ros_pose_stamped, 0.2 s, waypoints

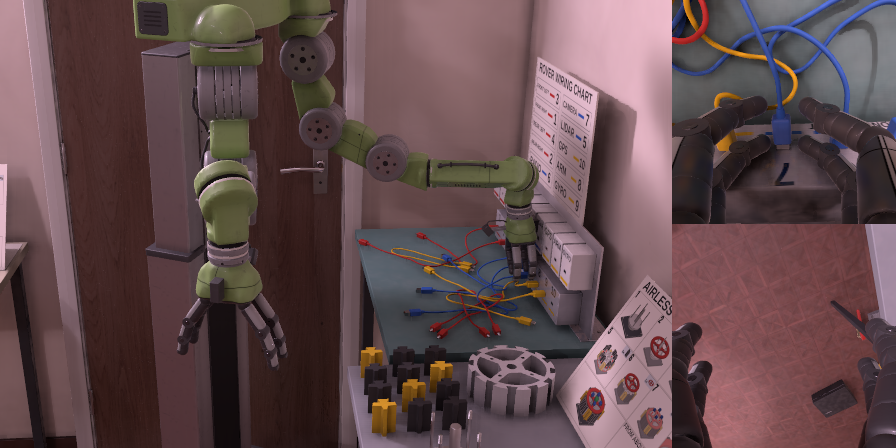R 297 -618 265, 0 0 -100, 100 7 0, 126, tips 18 -74 147, 18 74 147, -18 74 147, -18 -74 147. L 600 304 53, 11 6 -99, -39 92 1, 24, tips 18 19 147, 18 -21 147, -18 -19 147, -18 21 147. Base. Camera 847 -1629 918, -33 87 -37, 93 36 1
right_pose: {position: {x: 0.2965, y: -0.6178, z: 0.2646}, orientation: {x: -0.682, y: -0.732, z: 0.000, w: 0.002}}
right_gripper: {position: 0.1261}
right_thumb: {thumb_x: 0.0184, thumb_y: -0.0738, thumb_z: 0.1467}
right_index: {index_x: 0.0184, index_y: 0.0737, index_z: 0.1467}
right_middle: {middle_x: -0.0184, middle_y: 0.0737, middle_z: 0.1467}
right_ring: {ring_x: -0.0184, ring_y: -0.0737, ring_z: 0.1467}
left_pose: {position: {x: 0.6002, y: 0.3035, z: 0.0533}, orientation: {x: -0.197, y: 0.979, z: 0.018, w: 0.057}}
left_gripper: {position: 0.0242}
left_thumb: {thumb_x: 0.0184, thumb_y: 0.0188, thumb_z: 0.1470}
left_index: {index_x: 0.0184, index_y: -0.0214, index_z: 0.1470}
left_middle: {middle_x: -0.0184, middle_y: -0.0191, middle_z: 0.1467}
left_ring: {ring_x: -0.0184, ring_y: 0.0206, ring_z: 0.1466}
base: {forward: 0.0000, left: 0.0000, turn_left: 0.000}

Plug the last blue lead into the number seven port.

right_pose: {position: {x: 0.2967, y: -0.6176, z: 0.2647}, orientation: {x: -0.682, y: -0.732, z: 0.000, w: 0.001}}
left_pose: {position: {x: 0.5972, y: 0.3023, z: 0.0527}, orientation: {x: -0.197, y: 0.979, z: 0.015, w: 0.055}}
left_gripper: {position: 0.0224}
left_index: {index_x: 0.0184, index_y: -0.0202, index_z: 0.1472}
left_middle: {middle_x: -0.0184, middle_y: -0.0187, middle_z: 0.1466}
left_ring: {ring_x: -0.0184, ring_y: 0.0215, ring_z: 0.1471}
base: {forward: 0.0001, left: 0.0001, turn_left: 0.000}
